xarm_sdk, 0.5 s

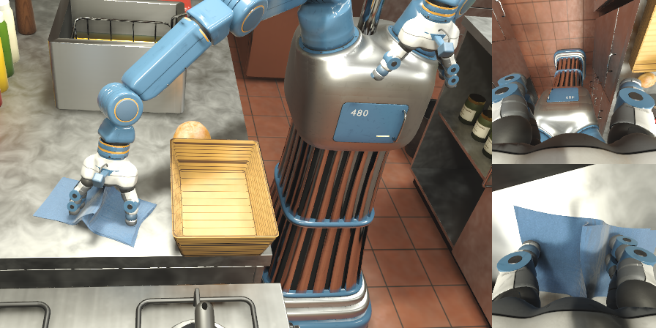R 495 -664 28, 32 -14 -94, -30 -95 4, 91, tips 0 -57 120, 15 56 121, -14 57 121. L 440 -77 338, 0 0 -100, 0 -100 0, 115, tips 0 72 116, 15 -71 117, -15 -71 117. Camera 1312 -578 825, -76 17 -63, 12 98 12
right.set_servo_cartesian([495.2, -663.8, 27.7, 177.5, -20.3, -16.7])
right.set_gripper_position(675)
right.move_thumb(0.0, -57.2, 120.5)
right.move_index(15.4, 55.5, 121.4)
right.move_middle(-14.4, 57.1, 120.9)
left.set_servo_cartesian([440.0, -77.2, 338.0, 180.0, 0.0, -0.1])
left.set_gripper_position(850)
left.move_thumb(0.0, 72.0, 115.6)
left.move_index(15.2, -70.6, 117.3)
left.move_middle(-15.2, -70.6, 117.3)

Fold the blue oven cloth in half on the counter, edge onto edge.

right.set_servo_cartesian([492.1, -671.3, 24.6, 177.0, -20.0, -16.6])
right.set_gripper_position(765)
right.move_thumb(0.0, -65.8, 118.0)
right.move_index(15.4, 64.8, 118.6)
right.move_middle(-15.5, 65.5, 118.8)
left.set_servo_cartesian([440.6, -78.2, 337.8, 180.0, 0.0, -0.1])
